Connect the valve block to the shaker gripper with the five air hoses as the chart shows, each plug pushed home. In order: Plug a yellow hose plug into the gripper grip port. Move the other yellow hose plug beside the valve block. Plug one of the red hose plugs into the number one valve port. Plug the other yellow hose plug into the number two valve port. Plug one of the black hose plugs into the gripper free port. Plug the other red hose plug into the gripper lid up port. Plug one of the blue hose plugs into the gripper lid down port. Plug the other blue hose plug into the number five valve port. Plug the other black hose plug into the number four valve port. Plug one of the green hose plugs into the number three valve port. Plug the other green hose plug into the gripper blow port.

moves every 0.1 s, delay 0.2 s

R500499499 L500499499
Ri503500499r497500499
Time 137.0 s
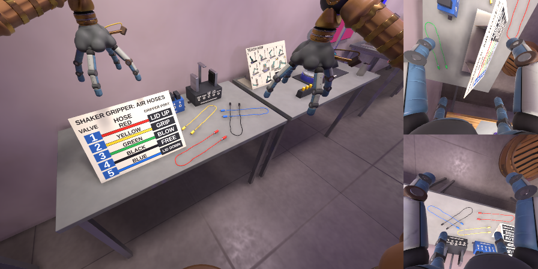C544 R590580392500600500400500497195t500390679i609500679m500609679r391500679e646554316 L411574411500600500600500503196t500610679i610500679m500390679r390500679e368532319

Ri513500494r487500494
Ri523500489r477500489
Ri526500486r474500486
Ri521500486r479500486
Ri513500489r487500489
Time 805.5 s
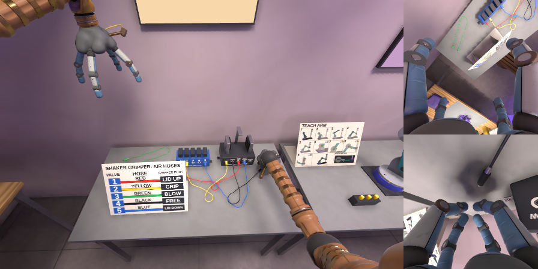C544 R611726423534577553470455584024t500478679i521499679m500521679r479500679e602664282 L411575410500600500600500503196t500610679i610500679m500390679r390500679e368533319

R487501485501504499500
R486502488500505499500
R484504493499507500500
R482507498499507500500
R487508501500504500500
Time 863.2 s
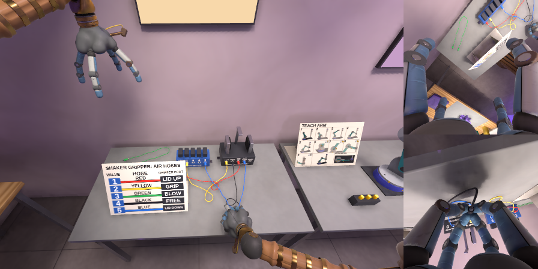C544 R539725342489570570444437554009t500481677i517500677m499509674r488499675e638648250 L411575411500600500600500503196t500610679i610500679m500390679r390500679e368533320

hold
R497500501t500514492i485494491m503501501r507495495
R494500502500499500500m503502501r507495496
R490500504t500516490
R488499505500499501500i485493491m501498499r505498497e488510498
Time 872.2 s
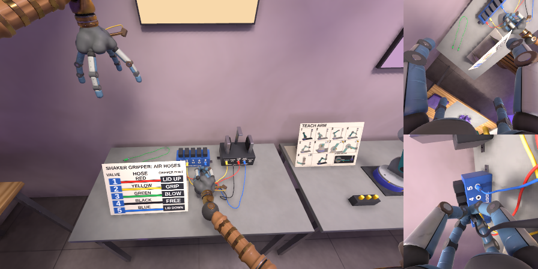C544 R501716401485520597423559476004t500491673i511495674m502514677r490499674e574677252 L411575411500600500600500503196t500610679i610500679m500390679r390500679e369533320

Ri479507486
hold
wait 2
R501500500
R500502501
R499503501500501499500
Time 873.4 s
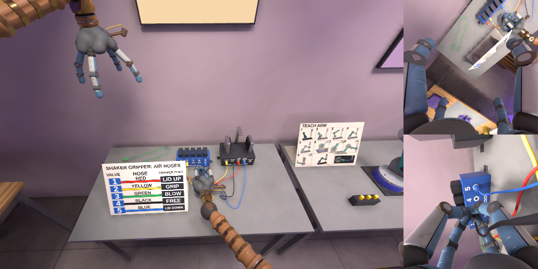C544 R500718403487520597423560477004t500491673i511495674m502514677r490499674e569678252 L411575411500600500600500503196t500610679i610500679m500390679r390500679e369533319

R499502503
R500502503500502500500
R500502503
R499502503500501499500
R501503503500501499500
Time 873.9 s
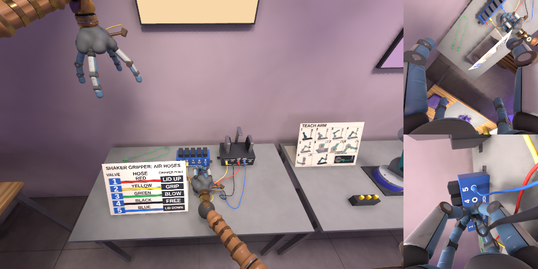C544 R499720405489520597424561479004t500491673i511495674m502514677r490499674e564678252 L412575411500600500600500503196t500610679i610500679m500390679r390500679e369533320

R500503503
R500502503
R500502503
R500503503
R500502503
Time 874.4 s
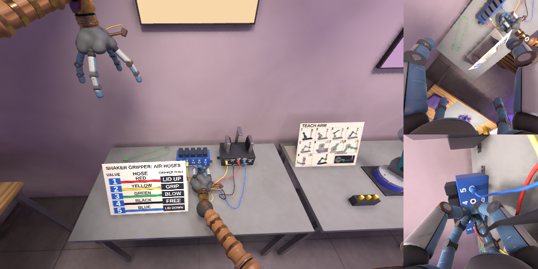C544 R499722407491520597424561480004t500491673i511495674m502514677r490499674e559678253 L412575411500600500600500503196t500610679i610500679m500390679r390500679e369533320

R501502504500501500500i479505485m498473481r522501485
R502502504
R501501504
R501501503
R501502503
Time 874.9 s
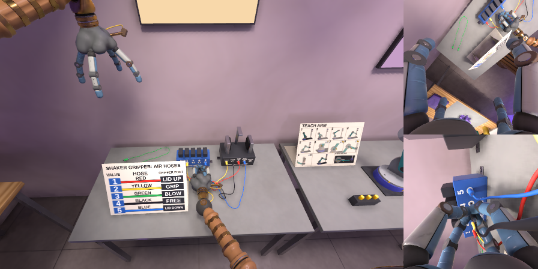C544 R499724410491521597424561480004t500491673i511495674m502514677r490499674e554678254 L412575411500600500600500503196t500610679i610500679m500390679r390500679e369533320

R500501503
R500500504
R501501504
R502501504
R502499503
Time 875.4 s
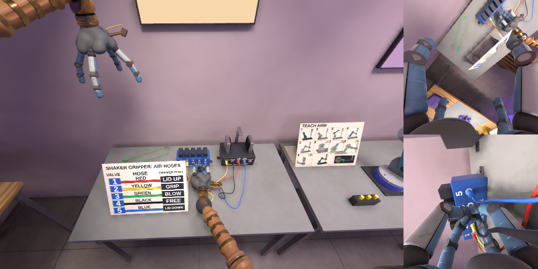C544 R498725412491521597424561480004t500491673i511495674m502514677r490499674e549677255 L412575411500600500600500503196t500610679i610500679m500390679r390500679e369533319

R502499502
R502499500
hold
hold
hold
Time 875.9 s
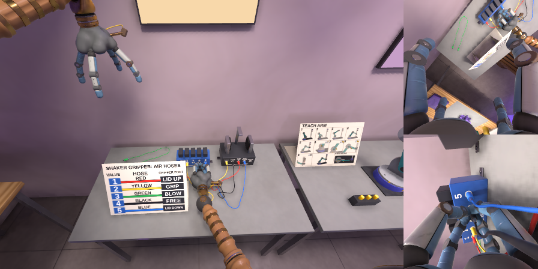C544 R499726414491521597424561480004t500491673i511495674m502514677r490499674e547677256 L412575411500600500600500503196t500610679i610500679m500390679r390500679e369533319

hold
hold
R501498498
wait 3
R502498500
R502498502
R501499502
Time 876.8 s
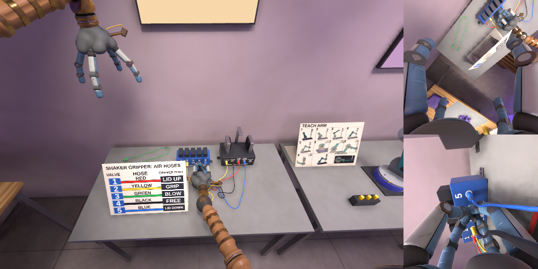C544 R499725414491521597424561480004t500491673i511495674m502514677r490499674e547677256 L412575411500600500600500503196t500610679i610500679m500390679r390500679e369533319

R500499502
R500498501
R500498501
R501499501
R501499502
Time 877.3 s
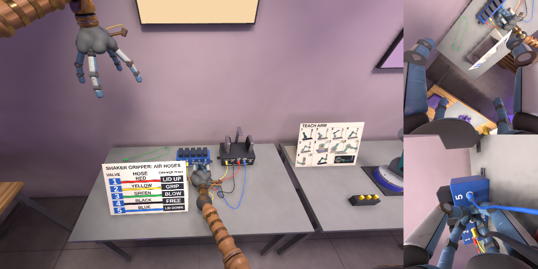C544 R499725416491521597424561480004t500491673i511495674m502514677r490499674e546676257 L412575411500600500600500503196t500610679i610500679m500390679r390500679e369533319

hold
R501498501
R501498501
R501498501
R501498501
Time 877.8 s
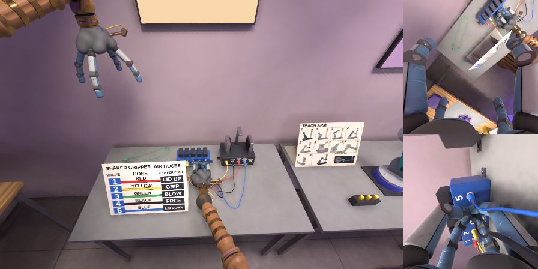C544 R499725417491521597424561480004t500491673i511495674m502514677r490499674e544676257 L412575411500600500600500503196t500610679i610500679m500390679r390500679e369533319

R501499502
R501499499
Ri479505486
hold
hold
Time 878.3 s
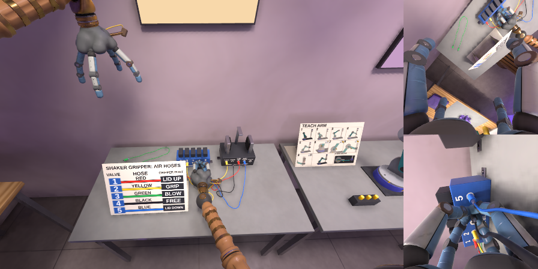C544 R499725418491521597424561480004t500491673i511495674m502514677r490499674e543676258 L412575411500600500600500503196t500610679i610500679m500390679r390500679e369533320

hold
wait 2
R500498498
hold
R500498499t500511493
R500498500
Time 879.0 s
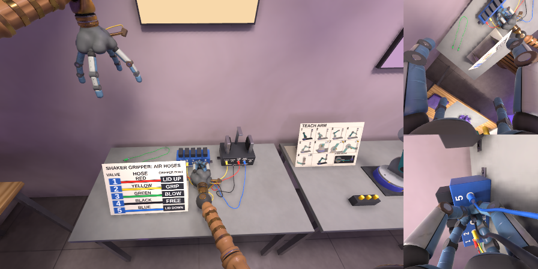C544 R498725418492521597424562480004t500491673i511495674m502514677r490499674e543676258 L412575411500600500600500503196t500610679i610500679m500390679r390500679e369533319

hold
R500498501
R500498502
R501499499
hold
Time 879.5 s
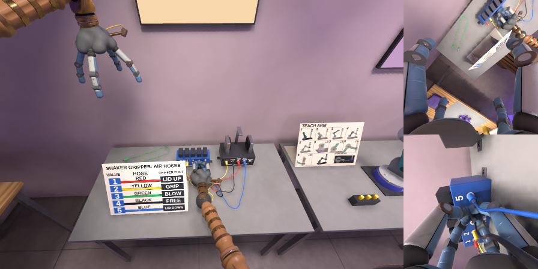C544 R498725418492521597424561480004t500491673i511495674m502514677r490499674e542676258 L412575411500600500600500503196t500610679i610500679m500390679r390500679e369533320

hold
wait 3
Rt500512491i476505483m498471479r524501483
Rt500514490i474505481m498469477r526501481
R500498500m498468477
hold
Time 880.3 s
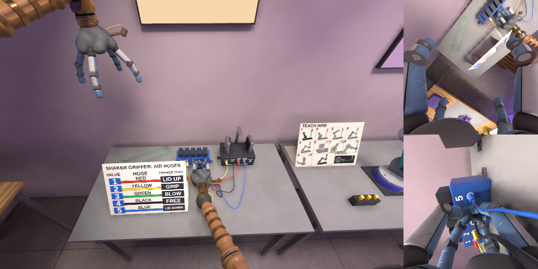C544 R498725418492521597424561480004t500491673i511495674m502514677r490499674e543676258 L412575411500600500600500503196t500610679i610500679m500390679r390500679e369533319

R501498500
R501498501
hold
R500498502
hold
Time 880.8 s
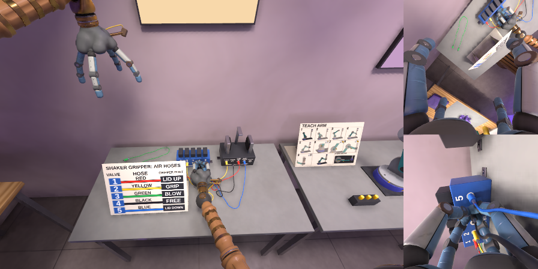C544 R498725418491521597424561480003t500491673i511494674m502514677r491499674e542676258 L412575411500600500600500503196t500610679i610500679m500390679r390500679e369533320

R501499502
hold
hold
hold
hold
hold
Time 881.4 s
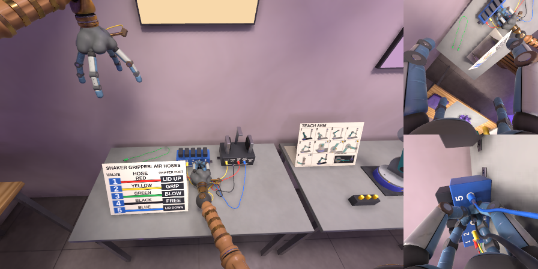C544 R498725419492521598424562480003t500491673i511494674m502514677r491499674e542676259 L412575411500600500600500503196t500610679i610500679m500390679r390500679e369533320

R501498502
hold
R501498503
R501498504
hold
R502498505
R502498506
hold
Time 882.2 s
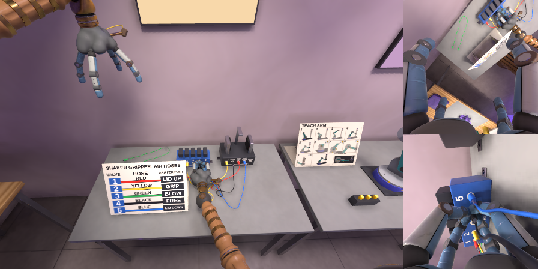C544 R498725419491521597424562480003t500491673i511494674m502514677r491500674e542676259 L412575411500600500600500503196t500610679i610500679m500390679r390500679e369533320

R501499499
hold
R501499500
hold
hold
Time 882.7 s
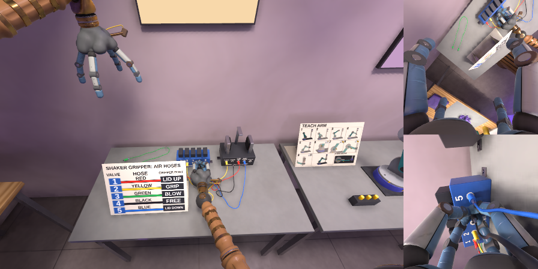C544 R498725418491521597424561480003t500491673i511494674m502514677r491500674e543676258 L412575411500600500600500503196t500610679i610500679m500390679r390500679e369533320

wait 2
R501499499
R501499498
hold
R502498499
R502498500
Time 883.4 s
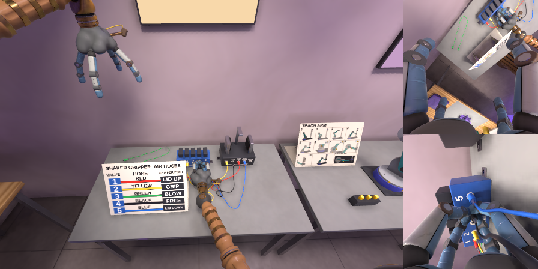C544 R498725418492521597424561480003t500491673i511494674m502514677r491500674e543676258 L412575411500600500600500503196t500610679i610500679m500390679r390500679e369533320

hold
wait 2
R502498500
hold
R503498499
hold
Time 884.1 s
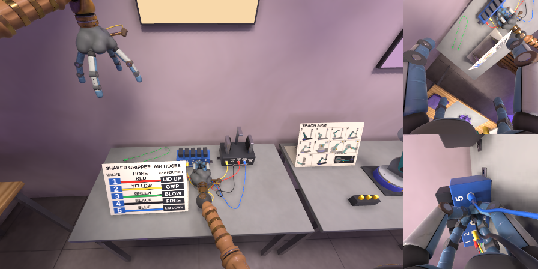C544 R498725418491521597424561480003t500491673i511494674m502514677r491500674e543676258 L412575411500600500600500503196t500610679i610500679m500390679r390500679e369533320

R503498500
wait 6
R502498498
hold
R502497497
R503497496
R502498496501502500500
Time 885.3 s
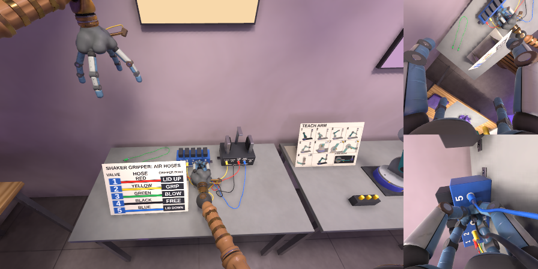C544 R499725418491521597424561480003t500491673i511494674m502514677r491500674e543676258 L412575411500600500600500503196t500610679i610500679m500390679r390500679e369533319

R502498497502504500500
R502498498502504500500
R501498499502504500500
hold
R502498499
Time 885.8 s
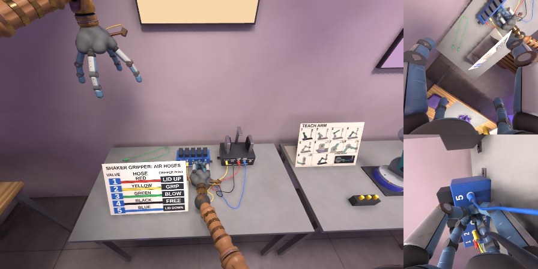C544 R499725417495519598423562484004t500491673i511494674m502514677r491500674e543676258 L412575410500600500600500503196t500610679i610500679m500390679r390500679e369533319

hold
hold
hold
R502499499
R502500500
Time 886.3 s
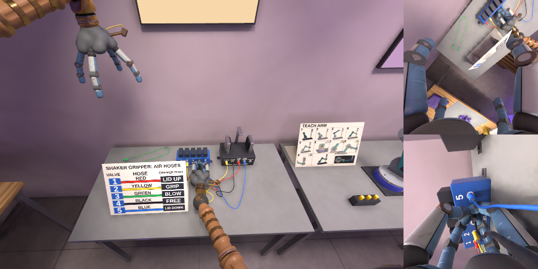C544 R498725417497518598423562486004t500491673i511494674m503514677r491500674e541676259 L412575411500600500600500503196t500610679i610500679m500390679r390500679e369533319

hold
hold
R502500500
hold
R502500500
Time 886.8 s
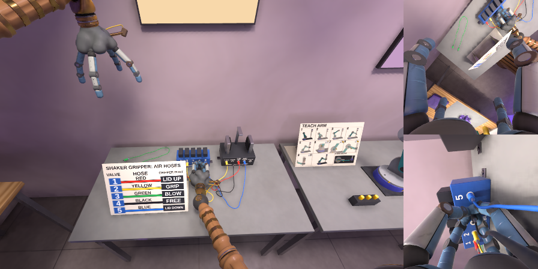C544 R498725418497518598423562486003t500491673i511494674m502514677r491500674e541675259 L412575411500600500600500503196t500610679i610500679m500390679r390500679e369533320

R502500501
hold
R502500501
hold
hold
hold
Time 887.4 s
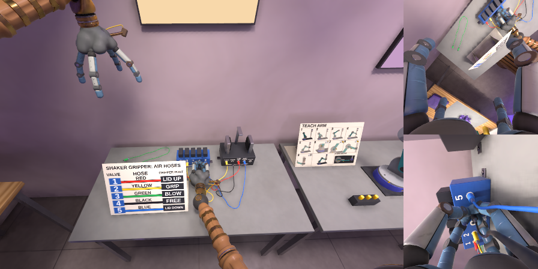C544 R498725418497518598423562486003t500491673i511494674m502514677r491500674e541675260 L412575411500600500600500503196t500610679i610500679m500390679r390500679e369533320

hold
hold
R502500501
R501499503
R501499504
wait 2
R501499504
hold
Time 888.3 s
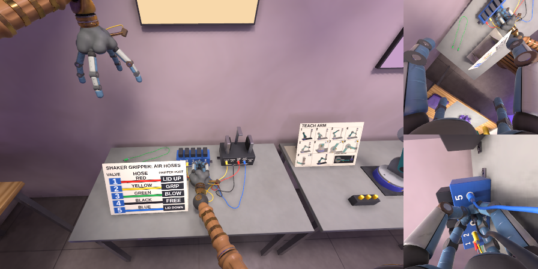C544 R498726419497518598423562486003t500491673i511494674m503514677r491500674e540675260 L412575411500600500600500503196t500610679i610500679m500390679r390500679e369533320

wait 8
R502499503
hold
R501499504
hold
hold
hold
hold
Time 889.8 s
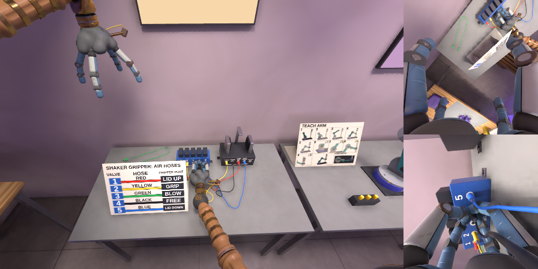C544 R498726419497518598423562486003t500491673i511494674m503514676r491499674e540675261 L412575411500600500600500503196t500610679i610500679m500390679r390500679e369533321

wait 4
R501499500t500512492i476504483m497471479r524501483
R502498500t500505497i487504492m497482489r513501492
R502499499t500495504i501504502m497498499r497500502
R502499497t500491506i508504505m497505502r491501505
R501500496499500500500i508504505m497505502r490501505
R500500496t500492504i507505503r491501504
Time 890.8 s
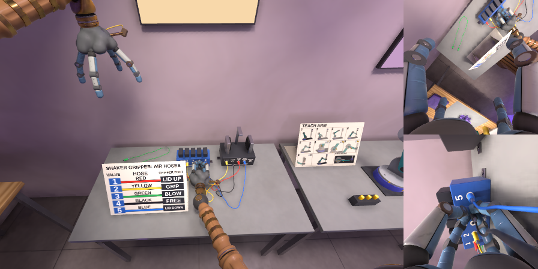C544 R498725418497518598423562486007t500489675i513494676m502516678r489499675e541675259 L412575411500600500600500503196t500610679i610500679m500390679r390500679e369533320

R501500496499500500500t500493503i503504501r492501503
R502500496t500494502i500502500m501500500r494500503
hold
Rt500500499r498500501
Rt500502499
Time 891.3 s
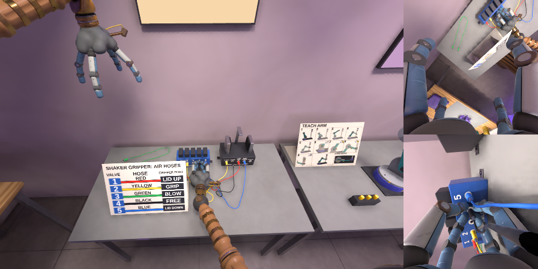C544 R499726416497520598423562485021t500479680i520500679m500519679r479500680e542676258 L412575411500600500600500503196t500610679i610500679m500390679r390500679e369533319

Rt500502499r499500500
Rr500499500
Rt500501500r501500500
Rr502500499
R501499498r503500499
R501499496
R501499496
R501499496
hold
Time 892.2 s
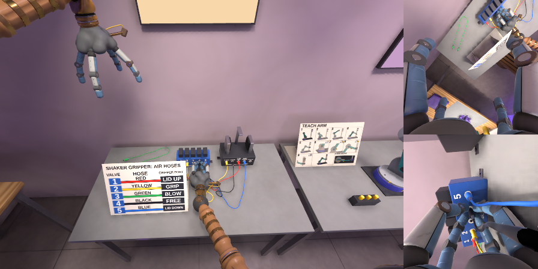C544 R498726415497520598423562485018t500481679i519500679m500519679r481500679e543676258 L412575411500600500600500503196t500610679i610500679m500390679r390500679e369533319

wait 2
Rt500505500i494500500m500495500r505500500
hold
Rt500505500i494500500m500495500r506500500
Rt500502499i495500498m500495498r505500498
Rt500506497i490500495m500490495r510500495
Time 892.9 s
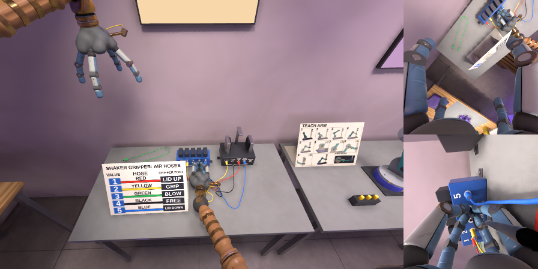C544 R498726415497520598423562485013t500485679i516500680m500517680r484500680e543676257 L412575411500600500600500503196t500610679i610500679m500390679r390500679e369533319

Rt500509495i486500492m500486492r513500492
Rm500487493r513500493
hold
hold
hold
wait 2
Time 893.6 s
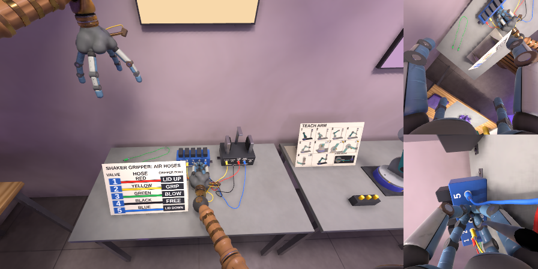C544 R498726415497519598423562485009t500487679i514500680m500515679r486500679e544676257 L412575411500600500600500503196t500610679i610500679m500390679r390500679e369533319

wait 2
Rt500514492i478500487m500478487r522500487
Rt500523485i466500476m500466476r534500476
Rt500527481i461500469m500461470r539500469
Ri461500469r539500469
hold
R501500499
hold
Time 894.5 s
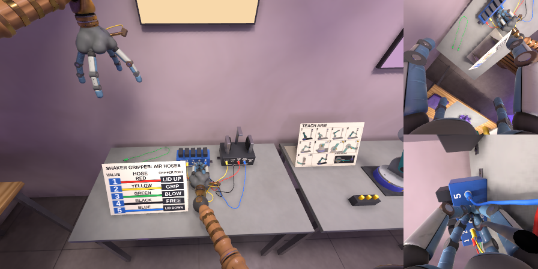C544 R498726415497519598423562485007t500488678i513500679m500514679r487500679e543676257 L412575411500600500600500503196t500610679i610500679m500390679r390500679e369533319

R501500500
hold
R502499501
R502499502
R502500503
R501499504
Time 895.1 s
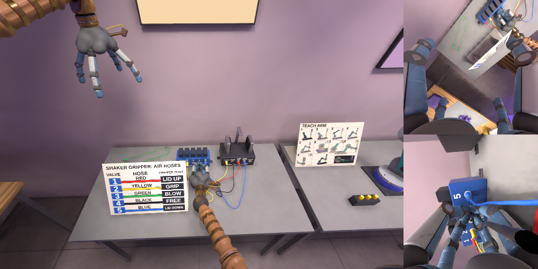C544 R498726415497519598423562485007t500488678i513500679m500514679r487500679e543676258 L412575411500600500600500503196t500610679i610500679m500390679r390500679e369533320

R501499504
R501499504
R501499504
R501499504
R501499503
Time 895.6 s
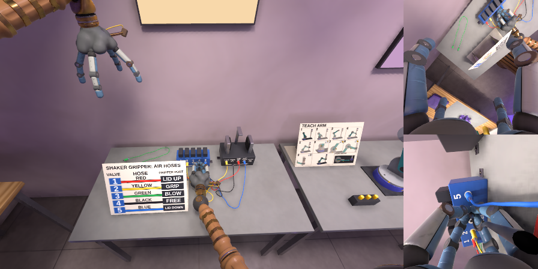C544 R498726417497519598423562485007t500488678i513500679m500514679r487500679e542676259 L412575411500600500600500503196t500610679i610500679m500390679r390500679e369533320

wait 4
R501499501
R501499500
R501499499
R501499498
hold
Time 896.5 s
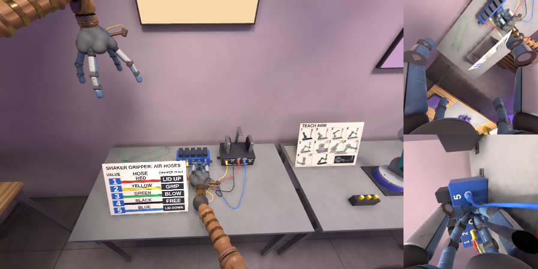C544 R498726417497519598423562485007t500488678i513500679m500514679r487500679e542676259 L412575411500600500600500503196t500610679i610500679m500390679r390500679e369533320

hold
R501499498
hold
hold
hold
hold
R501499497
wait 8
R502499496t500523484i465501473m500465473r535500473
Rt500510492i482501486m500481486r518500486
R501499495t500494499i502501497m500502497r498500497
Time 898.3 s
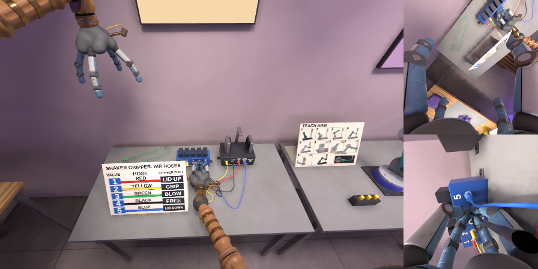C544 R498726416497519598423562485007t500488678i513499679m500514679r487500679e542676258 L412575410500600500600500503196t500610679i610500679m500390679r390500679e369533319

R501498493t500489501i510501500m500509500r490500500
R501497491t500489501i511501501m500511501r489500501
R501496491i510500502m500509502
R501497493t500498500i504500501m500503501r497500501
R501498494t500501501i500500501
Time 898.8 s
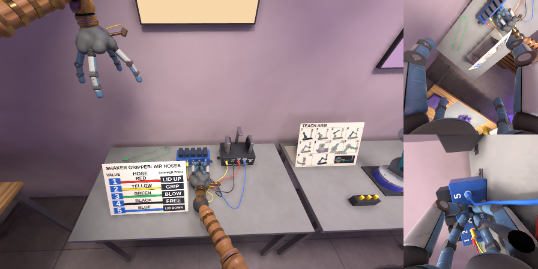C544 R498726414497520598423562485027t500476678i523500678m500523678r477500678e545676256 L412575410500600500600500503196t500610679i610500679m500390679r390500679e369533319

R501498495i499500500
R501497494t500501500
R502497493499500500500
R502496494
R502496495499500500500
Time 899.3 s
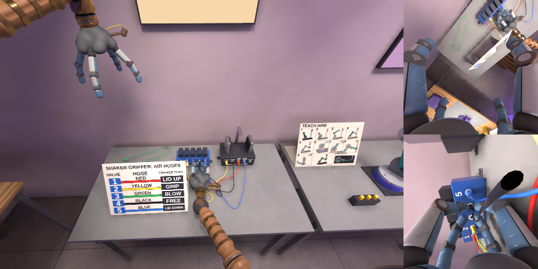C544 R498725411497520598423562485028t500476679i524500679m500524679r476500679e548677255 L412575411500600500600500503196t500610679i610500679m500390679r390500679e369533319

R502497494498500500500
R502496494
R502496494499500500500
R502497494499500500500
R502497494499500500500
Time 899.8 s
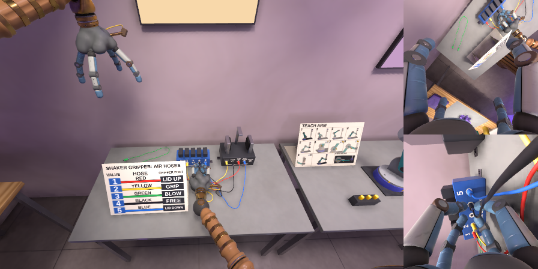C544 R499724408497523597423561484028t500476679i524500679m500524679r476500679e554678254 L412575411500600500600500503196t500610679i610500679m500390679r390500679e369533320

R501497494498500500500
R501497494
R502497493498500500500
R502497493497499500500
R501497494
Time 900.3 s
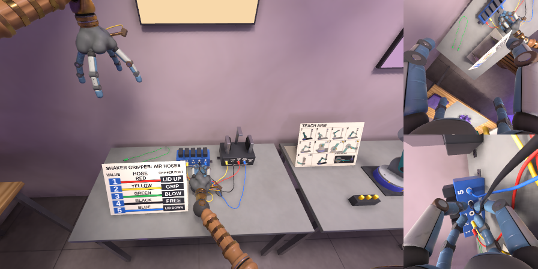C544 R499723406497525597423561482028t500476679i524500679m500524679r476500679e557678253 L412575411500600500600500503196t500610679i610500679m500390679r390500679e369533320

R501497494498499500500
R501497494497499500500
R502496494497499500500
R502496494498499500500
R502496494498499500500
